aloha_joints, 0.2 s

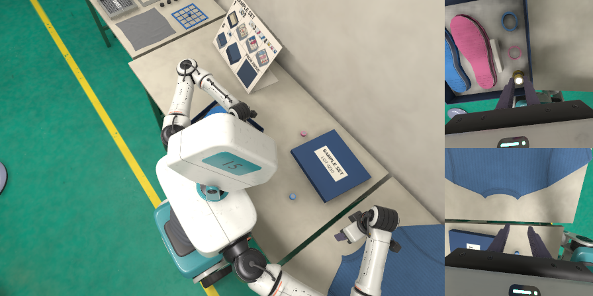R joints 87 62 -63 107 -85 113 -43, 420 -328 189, 1 0 -100, -100 3 -1, 50. L joints 89 57 -77 139 108 -97 100, 252 186 120, -15 -4 -99, 28 -96 0, 24. Torso joints 304. Base. Camera -50 -234 1214, 23 37 -90, 86 -51 1
[1.551, 0.991, -1.345, 2.434, 1.878, -1.686, 1.753, 0.19, 1.510, 1.089, -1.104, 1.860, -1.481, 1.972, -0.754, 0.39, 0.304, 0.000, 0.000, 0.000]

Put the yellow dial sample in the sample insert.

[1.545, 0.992, -1.349, 2.436, 1.869, -1.683, 1.752, 0.00, 1.510, 1.089, -1.104, 1.860, -1.481, 1.972, -0.754, 0.39, 0.304, 0.000, 0.000, 0.000]
